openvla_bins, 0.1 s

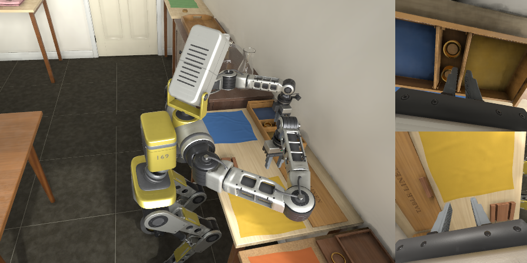R 304 134 1105, -6 76 65, -98 8 -19, 40. L 416 -53 1433, -6 75 65, 16 65 -74, 17. Base. Camera 936, 6 -76 -65

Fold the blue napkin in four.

124 122 137 128 129 128 93 120 124 129 127 138 137 51 128 128 128
